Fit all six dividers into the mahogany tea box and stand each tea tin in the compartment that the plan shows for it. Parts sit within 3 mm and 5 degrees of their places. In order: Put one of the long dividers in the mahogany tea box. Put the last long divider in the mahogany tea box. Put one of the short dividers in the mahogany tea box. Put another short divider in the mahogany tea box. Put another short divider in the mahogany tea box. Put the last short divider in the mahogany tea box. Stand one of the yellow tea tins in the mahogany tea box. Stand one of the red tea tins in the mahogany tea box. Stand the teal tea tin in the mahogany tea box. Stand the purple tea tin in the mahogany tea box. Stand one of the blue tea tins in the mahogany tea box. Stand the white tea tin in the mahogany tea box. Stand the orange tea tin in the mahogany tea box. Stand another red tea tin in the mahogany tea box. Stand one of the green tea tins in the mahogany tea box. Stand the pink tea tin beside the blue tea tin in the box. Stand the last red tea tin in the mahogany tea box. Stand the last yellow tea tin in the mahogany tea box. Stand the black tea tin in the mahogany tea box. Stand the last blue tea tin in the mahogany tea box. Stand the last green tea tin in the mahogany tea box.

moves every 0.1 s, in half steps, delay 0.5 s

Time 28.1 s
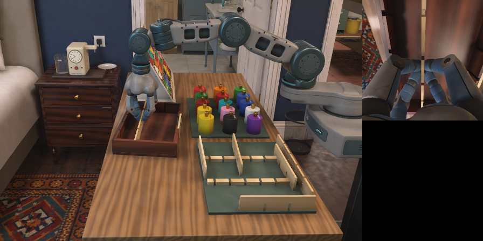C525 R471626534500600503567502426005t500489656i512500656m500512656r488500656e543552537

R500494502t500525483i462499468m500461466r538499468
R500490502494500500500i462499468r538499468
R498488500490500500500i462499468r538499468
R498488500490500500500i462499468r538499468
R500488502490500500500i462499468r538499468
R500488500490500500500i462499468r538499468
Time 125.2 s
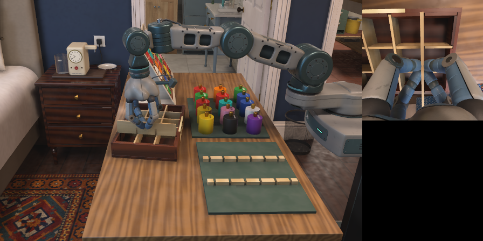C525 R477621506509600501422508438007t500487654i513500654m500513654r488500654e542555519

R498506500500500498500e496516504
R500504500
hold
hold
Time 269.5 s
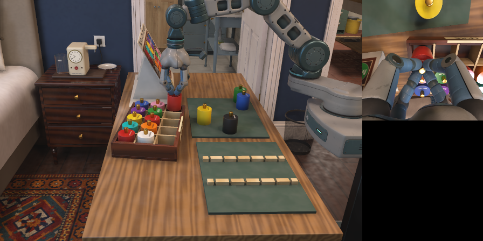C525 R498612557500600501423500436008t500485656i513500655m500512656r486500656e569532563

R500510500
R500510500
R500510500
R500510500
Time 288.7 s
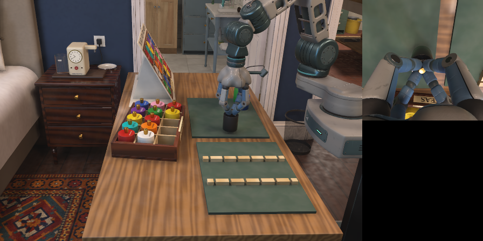C525 R547617535500600500432500427009t500485655i513500654m500513654r485500654e604515563

R422498484500506500500
R418500482500508502500
R414500482500508502500e431534476
R414500482500508502500
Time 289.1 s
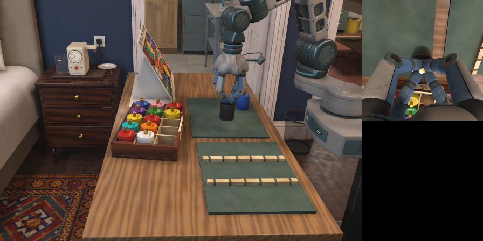C525 R541608534500600500431500428009t500485655i513500654m500513654r485500654e600516561

R418500484500506502500
R420502484500506502500
R426502488500506504500
R438504496
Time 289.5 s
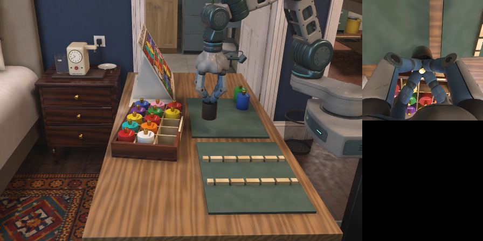C525 R523607530500600500427500432009t500485655i513500654m500513654r485500654e585522556

R452504501500502502500
R464504501
R476504503
R488502502
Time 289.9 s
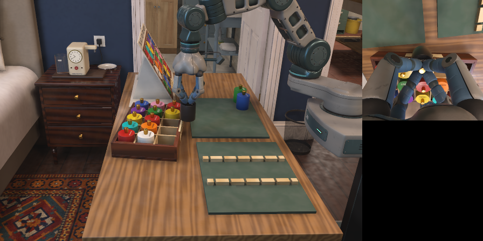C525 R506607527500600500424500435009t500485655i513500654m500513654r485500654e571529550

hold
hold
hold
R502502500
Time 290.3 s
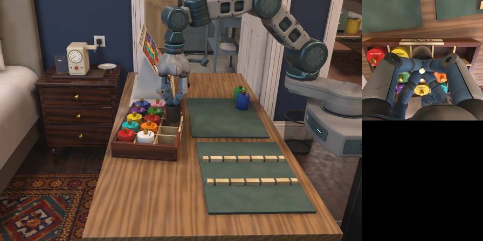C525 R496608527500600500423500436009t500485655i513500654m500513654r485500654e564533548

R502504500500500502500
R502508500t500505498
R502510500
R500510500
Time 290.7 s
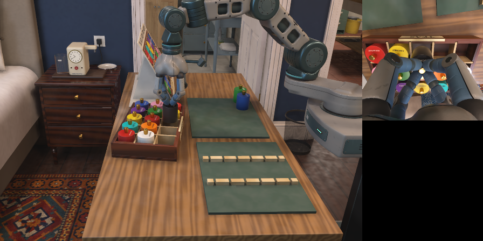C525 R495609527499600500423499436009t500485655i513500654m500513654r485500654e564533548

R500510500
R500510500i488500493
R502512500
R500512500
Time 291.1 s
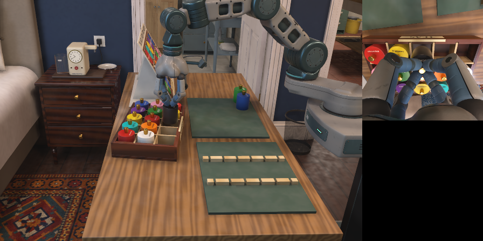C525 R495610527498600500423498436009t500485655i513500654m500513654r485500654e565533548

R500510500
R500510500
R502510500
R502510500
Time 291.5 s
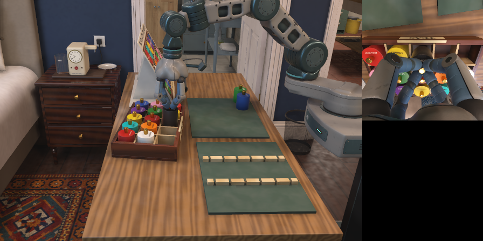C525 R495613527498600500423499436009t500485655i513500654m500513654r485500654e564533548

R500510500
R500510500
R500510500
R500510500
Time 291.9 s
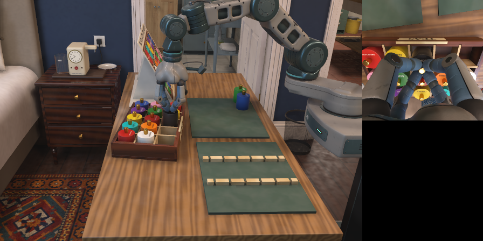C525 R495615527498600500423498436009t500485655i513500654m500513654r485500654e564534548

R500510500
R500510500
R500510500
R500512500
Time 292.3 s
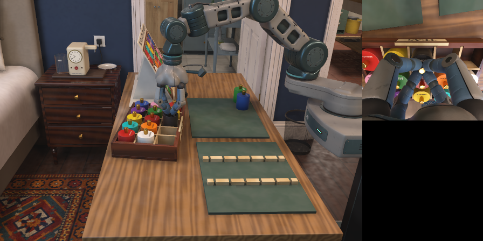C525 R496617527498600500423498436009t500485655i513500654m500513654r485500654e564535548

R500512500
R500510500
hold
hold
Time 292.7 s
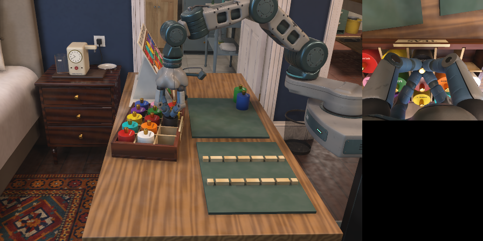C525 R495620527498600500423498436009t500485655i513500654m500513654r485500654e563535548

Rt500504499i492500496m500492496r508500496
Rt500501500i498500499m500498499r502500499
Rt500499500i501500500m500501500r499500500
Rt500496500i503500500m500503500r497500500
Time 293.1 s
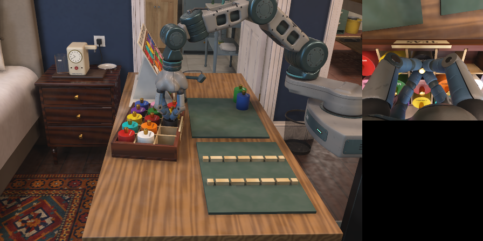C525 R495621527498600500423498436009t500485655i513500654m500513654r485500654e563536547

Rt500494500i506500500m500506500r494500500
Rt500491501i510500501m500510501r490500501
Ri510500502m500510502r492500502
R500500500t500495501i507500502r495500502
Rt500497502i504500502m500504502r498500502
Rr499500501
R500498500t500499501r499500501
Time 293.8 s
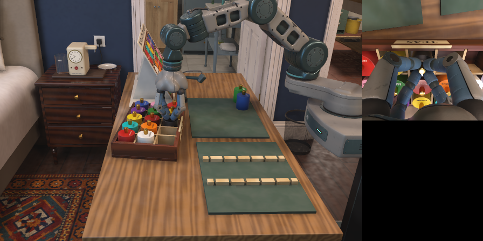C525 R495622527498600500423498436018t500480655i517500655m500517655r481500654e563536547

R500494500r498500501
R500492500
R500486500e502504502
R502480500
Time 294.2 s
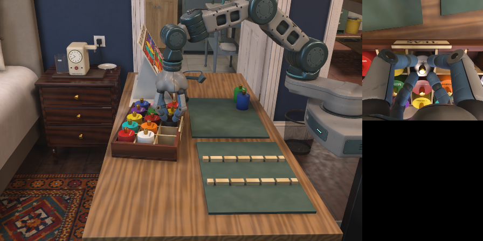C525 R495622527498600500423498436034t500473658i526500657m500526657r475500657e563536547

R506472504
R512468510
R531472525500498498500
R549476543
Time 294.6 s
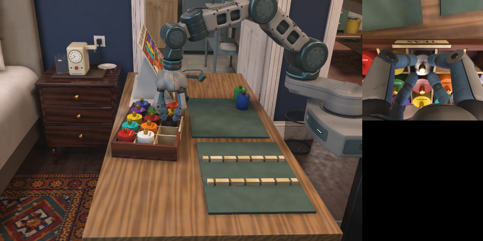C525 R495620527498600500423498436034t500473658i526500657m500526658r473500657e563536548

R563482554500498500500
R569490560500496500500
R572496562500496498500
R572498562500496498500
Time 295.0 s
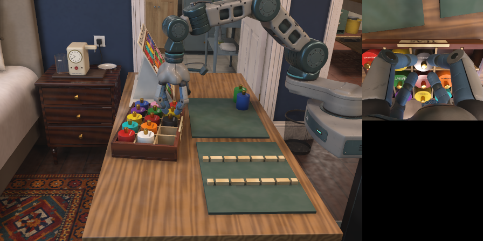C525 R499614529498600500423499436034t500473658i526500657m500526658r473500657e567533550

R574498562500496498500
R576498562500496498500
R576498562500496498500
R574500562500496496500
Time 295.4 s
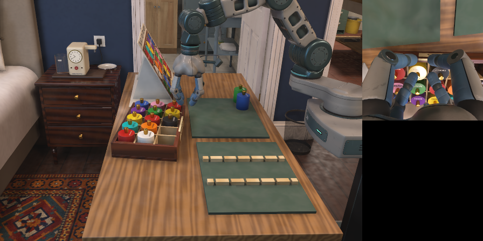C525 R513612542498600500425498434034t500473658i526500657m500526658r473500657e581525559

R571500560502496496500
R571500558502496498500
R571498560500496498500
R574500562500496498500
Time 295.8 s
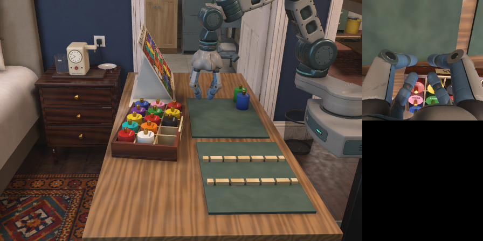C525 R529611555498600500427498432034t500473658i526500657m500526658r473500657e596519568

R572500562500496498500
R569500560
R563504554500498498500
R553510547
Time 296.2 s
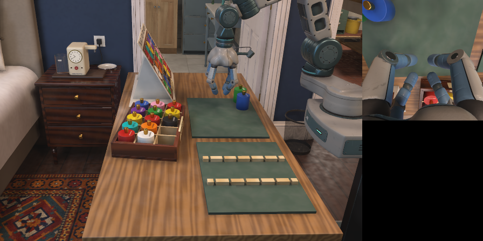C525 R545611568499600500429499430034t500473658i526500657m500526658r473500657e610515574

R541516535502498498500
R531518527
R522516519
R516512514500500500500
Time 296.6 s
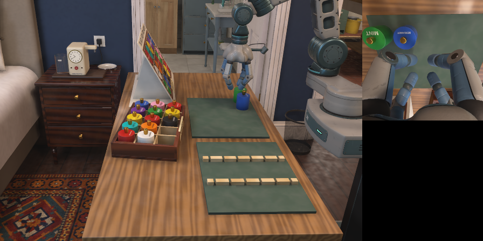C525 R561612582500600500431499428034t500473658i526500657m500526658r473500657e623512578

R506506506
R502502502
hold
R500500500
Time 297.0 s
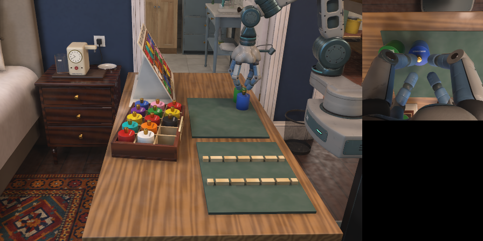C525 R567615587500600500431500427034t500473658i526500657m500526658r473500657e627512579

hold
hold
R500506500
R500512500
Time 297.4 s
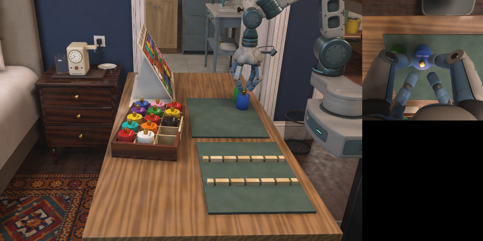C525 R568616588500600500431500427034t500473658i526500657m500526658r473500657e628512579

R498518500
R498522500
R500522500
R500516500
R500508500
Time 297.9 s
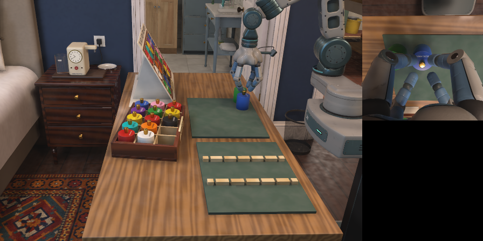C525 R568618588500600500431500427034t500473658i526500657m500526658r473500657e627512580

hold
hold
Rt500506500i495500500m500495500r505500500
hold
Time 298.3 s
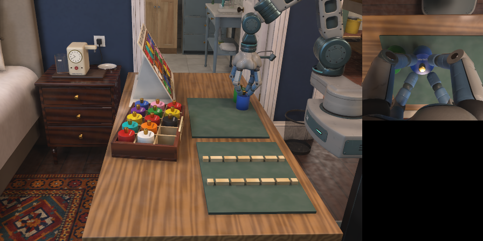C525 R567622588500600500431500427034t500473658i526500657m500526658r473500657e624513580

Rt500506500i495500500m500495500r505500500
Rt500503499i498500499m500496499r503500499
Rt500507497i491500496m500490496r509500496
Rt500507497i490500496m500489496r510500496
Rt500503501i497500501m500497501r503500501
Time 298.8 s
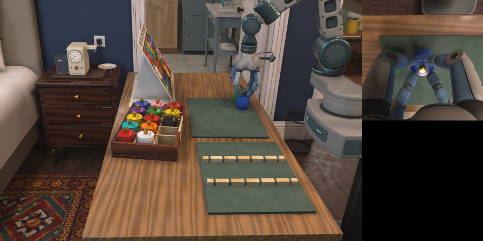C525 R567622588500600500431500427028t500477658i522500657m500524658r477500658e624513580

Rt500500502r500500503
Rt500499500i502500500m500501500r499500500
Rt500507497i491500496m500489495r510500496
Rt500503500i497500501m500497500r503500500
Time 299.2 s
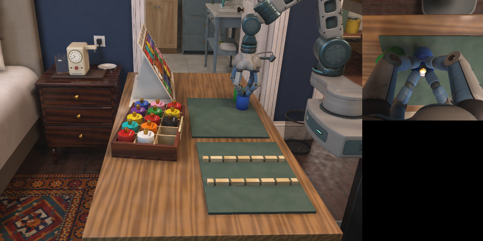C525 R567622588500600500431500427011t500484655i515500655m500515655r485500655e624513580

Rt500502500i498500500m500497499r503500499
Rt500505498i493500497m500492496r508500496
Rt500509494i486500491m500485491r515500491
Rt500510494i485500491m500484491r515500491
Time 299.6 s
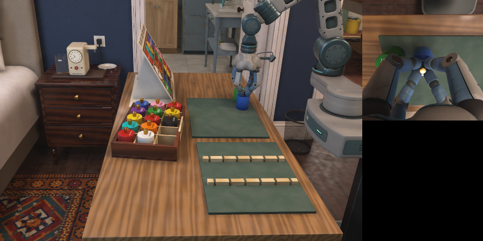C525 R567622588500600500431500427012t500485656i516500655m500515656r485500656e624513580

hold
hold
Rr514500492
hold
hold
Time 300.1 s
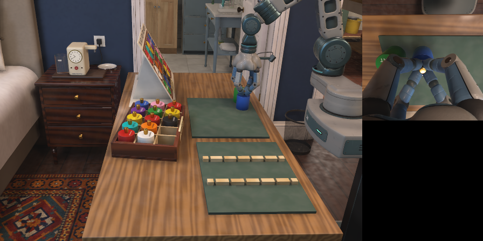C525 R567622588500600500431500427008t500486656i514500656m500514656r486500656e624513580

R500492500
R500482500
R498464498
R496448496
R490444488
R479450478
R465466461
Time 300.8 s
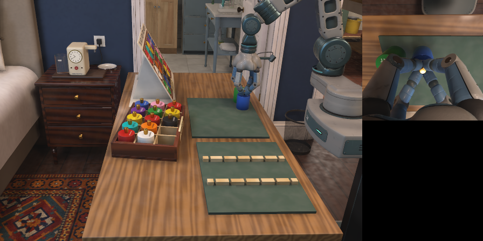C525 R567621588500600500431500427008t500486656i514500656m500514656r486500656e625513580

R453482445500502500500
R444492433500504500500
R440498429
R442500429498502500500e444512485
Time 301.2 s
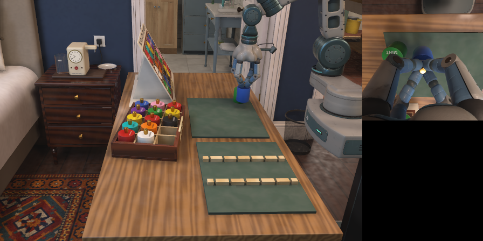C525 R566610586500600500431500427008t500486656i514500656m500514656r486500656e629511578

R444500431498504500500
R444500431500504502500
R438502427
R438502427500502502500
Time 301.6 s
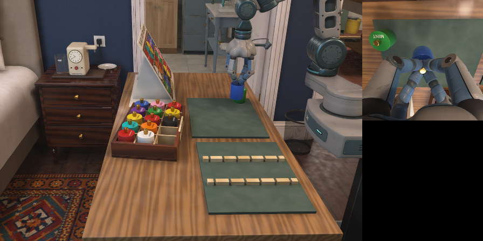C525 R556607574500600501430500429008t500486656i514500656m500514656r486500656e620512575

R442500431500504502500
R442500431500504502500
R440500431498504502500
R442500431
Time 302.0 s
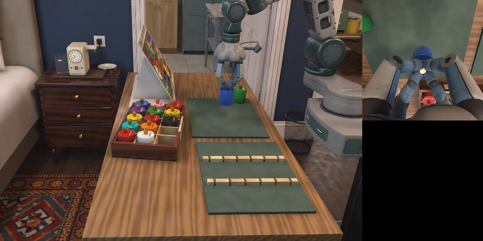C525 R543607559500600501429500430008t500486656i513500656m500514656r486500656e607515570

R442500431500502502500
R442500429500504502500
R440500429500504502500e445530455
R440498431
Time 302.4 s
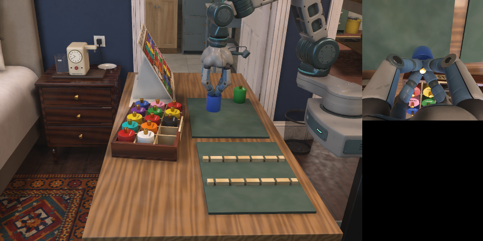C525 R530607544500600501427500432008t500486656i513500656m500514656r486500656e594518563

R440500431500504502500
R442500433
R443500443500502502500
R447502465
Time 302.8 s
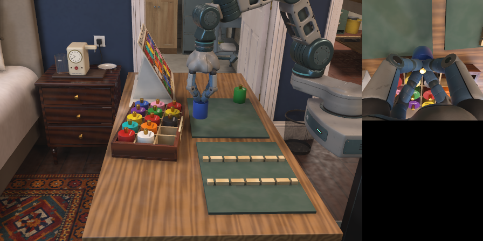C525 R518607529499600500425500434008t500486656i513500656m500514656r486500656e581523553

R454506483
R464506497
R474504501
R488502500500500502500
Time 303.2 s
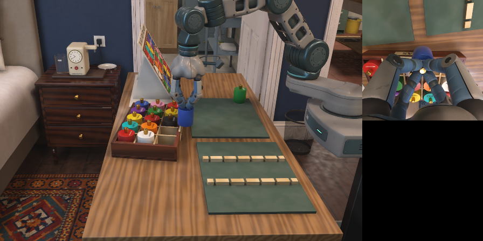C525 R505607515499600501424500435008t500487656i513500656m500514656r486500656e569530542

R496500500
hold
hold
Rt500508496r514501493
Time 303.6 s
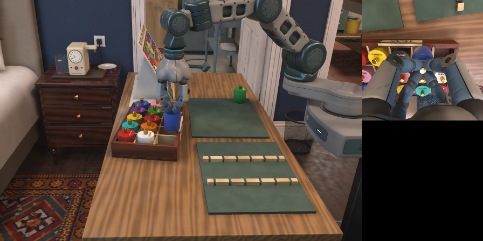C525 R496608512499600501423499436008t500487656i513500656m500514656r486500656e562535539

R498502502
R496506502
R498510502
R500510500
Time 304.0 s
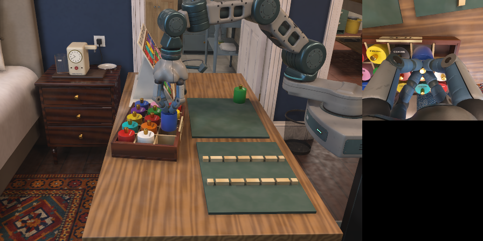C525 R495608512498600501423499436008t500487656i513500656m500514656r486500656e562535538

R500510500
R500510500
R500510500
R502510500
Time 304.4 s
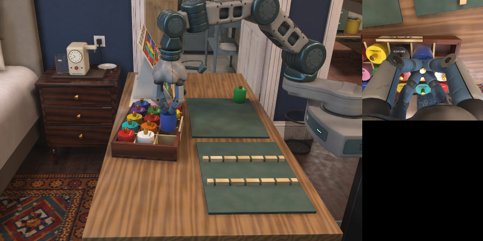C525 R494610512498600501423499436008t500486656i513500656m500514656r486500656e562535538

R502510500498500500500
R500510500
R500510502i485501491r514501492
R500512500
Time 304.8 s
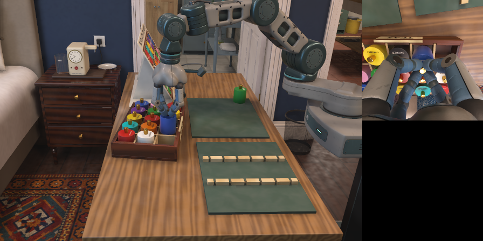C525 R494612512498600501423499436008t500486656i513500656m500514656r486500656e562536538

R500512500
R500510500
R500510500
R500510500
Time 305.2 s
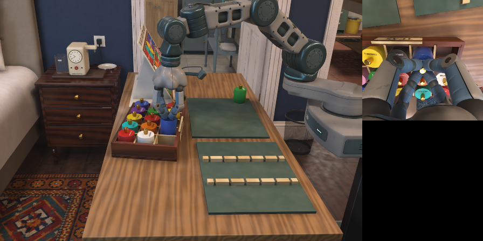C525 R494615512498600500423498436008t500486656i513500655m500514656r486500656e561536539

R500510500
R500510500
R500510500
R500510500e500510502
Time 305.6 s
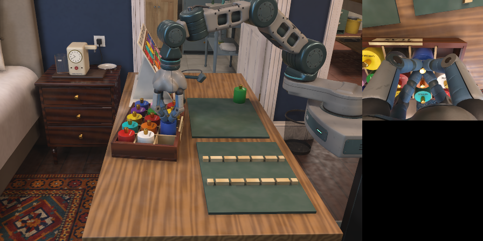C525 R494617512498600500423498436008t500486656i513500655m500514656r486500656e561537539

R500510500
R500510502
R500508500
hold
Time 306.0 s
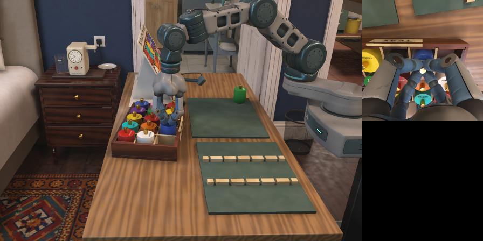C525 R494619512498600500423498436008t500486656i513500655m500514656r486500656e561538539

hold
Rt500507496i486501492m499486492r513501492
Rt500504498i493500496m500493496r507500496
Rt500499500i501500500m500501500r499500500
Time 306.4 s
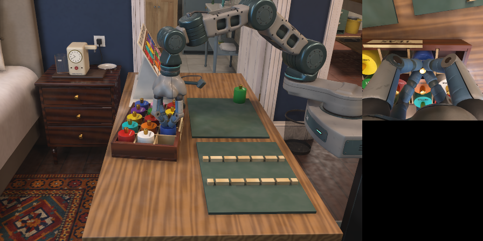C525 R494621512498600500423498436008t500486656i513500655m500514656r486500656e560539539

Rt500498500i502500500m500503500r498500500
Rt500496500i504500500m500504500r496500500
Rt500490500i510500500m500510500r490500500
Rt500490501i511500501m500510501r489500501
Ri508500501r492500501
Ri504500501r496500501
hold
Ri501500501
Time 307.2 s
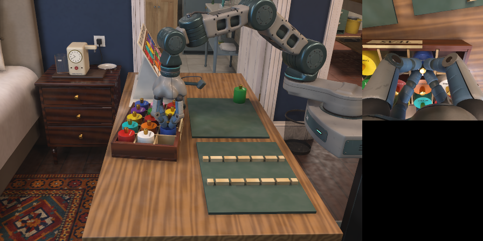C525 R494621512498600500423498436018t500482656i518500656m500518656r482500656e560539539

R500496500
R500494500
R500490500
R502484500
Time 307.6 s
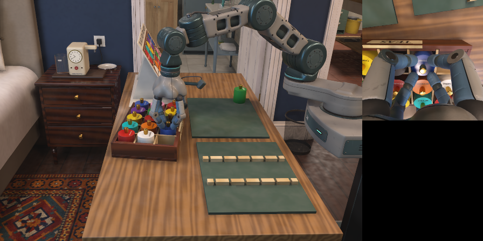C525 R494621512498600500423498436033t500474657i526500657m500526657r474500657e560539539

R504476504t500499501
R508468508
R521470526
R537476547
R550482565500498500500
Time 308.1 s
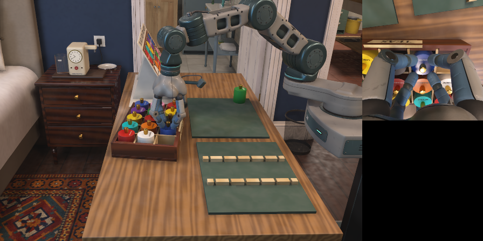C525 R494619512498600500423498436033t500474657i527500658m500526657r474500657e561538539

R558486575
R560492577500498498500
R560496577500496498500
R560498577
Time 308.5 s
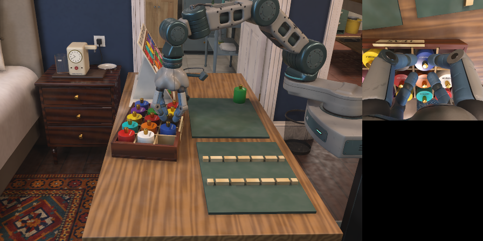C525 R497614516498600500423498436034t500473658i527500658m500526657r474500657e566533544

R560498579500496498500
R560498581
R560500579502498496500
R560500577502498498500
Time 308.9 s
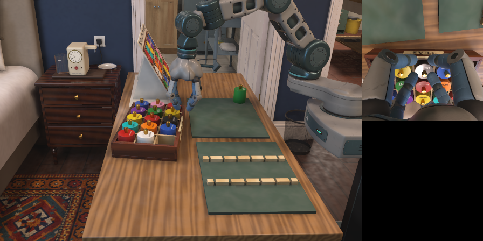C525 R510612532498600500424498435034t500473658i527500658m500526657r474500657e579526555

R560500575500496498500
R560498577500496498500
R560500577
R560500577500498498500
